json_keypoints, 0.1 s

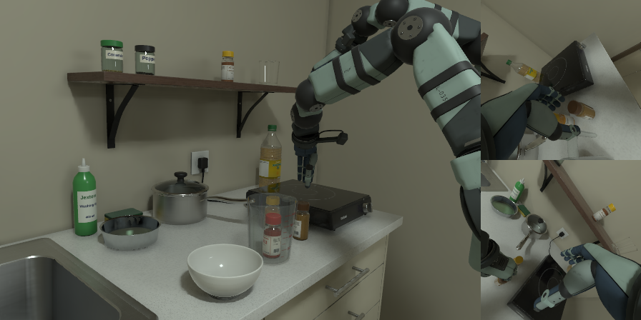R 522 -59 1308, 0 0 -100, 100 0 0, 81, tips 13 -10 103, 18 89 104, 3 89 105, -11 90 102. L 509 6 1086, -1 0 -100, -50 86 1, 50, tips 12 -8 105, 18 -71 106, 3 -70 106, -10 -71 102. Camera 31 805 1290, 66 -73 -17, -74 -67 4
{"right": {"points": [522.2, -58.8, 1428.2, 471.7, -58.9, 1308.3, 572.3, -59.0, 1308.1], "thumb": [12.5, -10.3, 103.3], "index": [17.8, 89.0, 104.3], "middle": [3.3, 89.5, 105.3], "ring": [-10.6, 89.9, 102.2]}, "left": {"points": [509.7, 5.5, 1206.1, 491.5, 36.2, 1086.4, 526.6, -24.0, 1085.9], "thumb": [12.4, -8.2, 104.6], "index": [18.1, -70.6, 105.5], "middle": [2.8, -70.4, 105.5], "ring": [-10.4, -70.7, 102.2]}}

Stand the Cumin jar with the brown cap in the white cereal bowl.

{"right": {"points": [522.7, -58.8, 1427.8, 472.3, -58.9, 1307.8, 572.9, -58.9, 1307.7]}, "left": {"points": [528.8, -24.5, 1183.4, 510.9, 5.9, 1063.5, 546.2, -54.5, 1063.3], "thumb": [12.5, -8.0, 104.5], "index": [18.1, -70.7, 105.5], "middle": [2.8, -70.6, 105.5], "ring": [-10.4, -70.9, 102.2]}}
